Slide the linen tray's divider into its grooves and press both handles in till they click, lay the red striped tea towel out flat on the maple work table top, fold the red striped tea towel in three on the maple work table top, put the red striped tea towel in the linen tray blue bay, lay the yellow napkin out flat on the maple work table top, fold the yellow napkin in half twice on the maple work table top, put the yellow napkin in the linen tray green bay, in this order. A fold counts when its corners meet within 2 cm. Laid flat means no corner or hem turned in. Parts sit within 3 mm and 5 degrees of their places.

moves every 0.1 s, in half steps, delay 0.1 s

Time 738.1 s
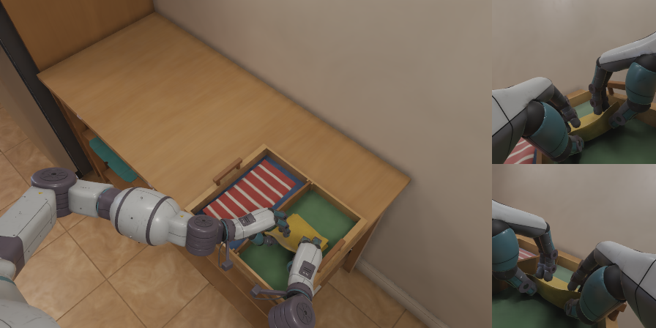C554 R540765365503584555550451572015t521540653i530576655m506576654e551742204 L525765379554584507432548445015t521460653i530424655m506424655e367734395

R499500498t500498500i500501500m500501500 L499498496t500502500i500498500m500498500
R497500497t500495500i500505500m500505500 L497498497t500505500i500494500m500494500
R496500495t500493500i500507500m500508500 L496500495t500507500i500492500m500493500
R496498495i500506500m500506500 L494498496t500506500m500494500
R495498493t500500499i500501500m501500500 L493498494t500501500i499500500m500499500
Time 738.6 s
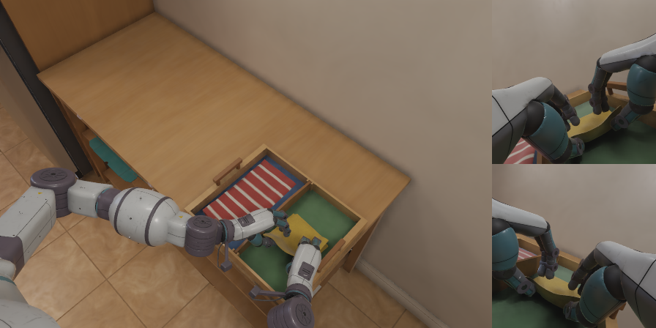C554 R539765365503584555550451572026t521535654i530581654m506581654e551742203 L524765378554584507432548445026t521465653i530418655m506419655e366734395

R493496492t500498500i500502500m500501500e504492494 L493496492t500502500i500499500m500498500
R490496491t500497500i500503500m500503500 L491498488t500503500i500498500m500497500
R488494487498500501500 L488496487498500501500m500497500
R485496484496500501500 L486498486497500503500
R484496483497500503500 L486496486497500503500
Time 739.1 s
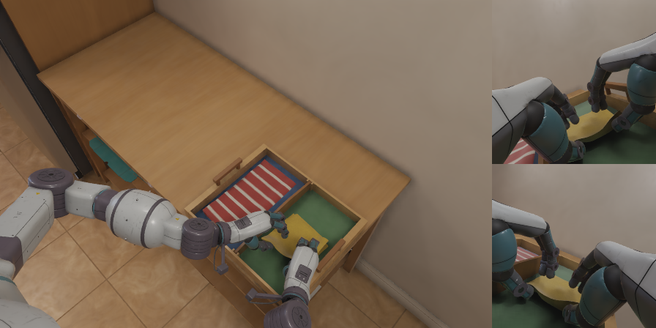C554 R537764362503584554550452572033t521532653i530585655m506585654e552741202 L522764375553584507432548445033t521469653i530415655m506415655e365735394

R484498483497500503500 L485498484497500503500
R484498483495500504500 L485496484495500504500
R483496485 L484494483
R483492485497500503500 L484492487497500503500e494488507
R486490486497500503500t500498500i500501500m500501500 L484492487497500503500t501501500i500498500m500499500
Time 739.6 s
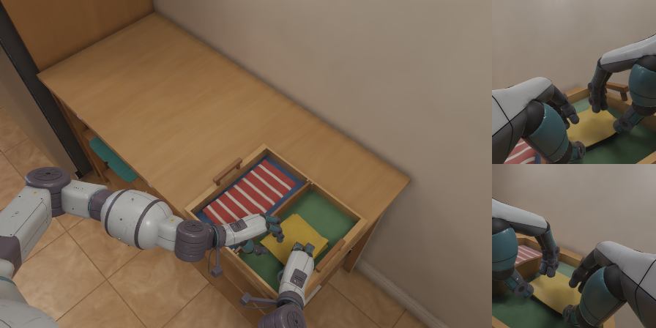C554 R533763358500586552552456573034t521531653i530585655m506585654e552740199 L517763371551586504430544443034t521469653i530415655m506415655e362733395

R490482487t500496500i500503500m500503500 L487482490t501503500i500497500m500497500
R493476488 L487474490i500497500
R497468488e513474495 L487466494t500502500
R502462488i500501500 L487462499t500501500i500499500
R505456485t500496500i500504500m500504500 L484456504t500504500i500496500m500496500
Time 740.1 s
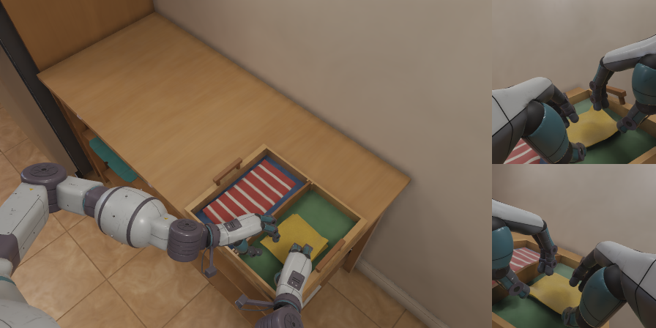C554 R531757355500586551552457573040t521528653i530588655m506588655e553737198 L514757369550586504430543443040t522472653i530412655m506412655e361731396

R510456481499500498500t500495500i500505500m500505500 L480454508502500499500t500505500i500495500m500495500e482468514
R514452477503500497500 L477450513503500497500
R514454477 L478452511
R511464480 L482464509
R506476489502498499500 L488478507502500499500t500501500
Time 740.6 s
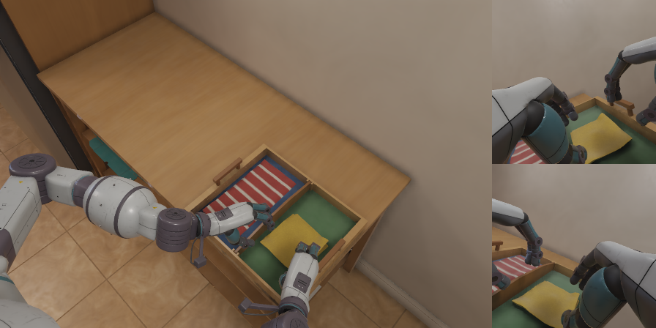C554 R534746350501585552552455573050t521523653i530593655m506593655e556730194 L509746371552585505431545444049t521477653i530407655m506407655e356724399

R503490497t501500500 L494492507
R502496499
hold
hold
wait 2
R502492499t500498500i500502500m500502500 L499492503t500502500i500498500m500498500
